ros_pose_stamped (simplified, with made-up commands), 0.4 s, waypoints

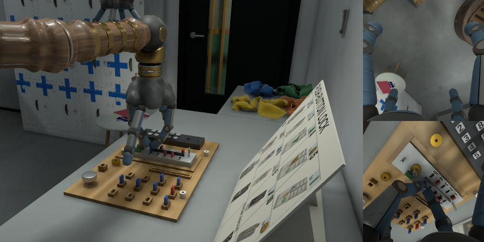R 715 -16 62, 0 0 -100, 97 -24 0, 1, tips 0 -10 179, 136 0 166, 0 11 179, -136 0 165. L 489 543 284, 0 0 -100, 0 -100 0, 195, tips 0 110 179, 110 0 179, 0 -110 179, -110 0 179. Camera 839 -767 402, -5 94 -34, 100 7 3
right_pose: {position: {x: 0.7153, y: -0.0158, z: 0.0622}, orientation: {x: 0.787, y: 0.617, z: 0.001, w: 0.001}}
right_gripper: {position: 0.0014}
right_thumb: {thumb_x: 0.0000, thumb_y: -0.0103, thumb_z: 0.1794}
right_index: {index_x: 0.1357, index_y: -0.0001, index_z: 0.1657}
right_middle: {middle_x: 0.0000, middle_y: 0.0108, middle_z: 0.1794}
right_ring: {ring_x: -0.1358, ring_y: -0.0001, ring_z: 0.1654}
left_pose: {position: {x: 0.4892, y: 0.5433, z: 0.2838}, orientation: {x: -1.000, y: 0.000, z: 0.001, w: 0.000}}
left_gripper: {position: 0.1954}
left_thumb: {thumb_x: 0.0000, thumb_y: 0.1098, thumb_z: 0.1788}
left_index: {index_x: 0.1099, index_y: 0.0000, index_z: 0.1788}
left_middle: {middle_x: 0.0000, middle_y: -0.1099, middle_z: 0.1788}
left_ring: {ring_x: -0.1099, ring_y: 0.0000, ring_z: 0.1788}

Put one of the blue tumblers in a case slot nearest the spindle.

right_pose: {position: {x: 0.7154, y: -0.0158, z: 0.0602}, orientation: {x: 0.792, y: 0.611, z: 0.002, w: 0.002}}
right_gripper: {position: 0.0000}
right_thumb: {thumb_x: 0.0000, thumb_y: -0.0075, thumb_z: 0.1779}
right_index: {index_x: 0.1361, index_y: -0.0001, index_z: 0.1654}
right_middle: {middle_x: 0.0000, middle_y: 0.0064, middle_z: 0.1770}
right_ring: {ring_x: -0.1364, ring_y: -0.0001, ring_z: 0.1654}
left_pose: {position: {x: 0.4894, y: 0.5433, z: 0.2838}, orientation: {x: -1.000, y: 0.000, z: 0.001, w: 0.001}}
